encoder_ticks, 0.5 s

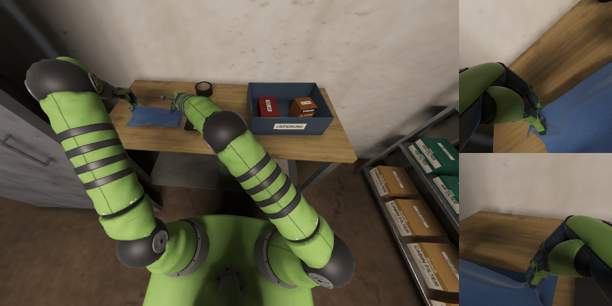R joints -59 72 -32 66 8 4 50, 703 374 78, 15 56 -82, 98 2 20, 0, tips 9 41 144, 19 45 146, 6 55 143. L joints 1 35 -46 84 -119 -31 94, 691 604 73, 9 13 -99, -100 5 -9, 0, tips 16 -39 145, 23 -51 143, 6 -52 146. Torso joints 406. Camera 45 8 647, 56 4 -83, 7 -100 0
1380,2862,1688,2796,2143,2096,2613,0,9,41,144,19,45,146,6,55,143,2056,2448,1526,3000,697,1696,3115,0,16,-39,145,23,-51,143,6,-52,146,406

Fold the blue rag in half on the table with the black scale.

1487,2959,1735,2607,2164,2202,2625,0,18,79,134,16,21,132,6,45,138,2083,2619,1467,2790,619,1557,3289,0,18,-78,135,19,-32,133,6,-35,137,406
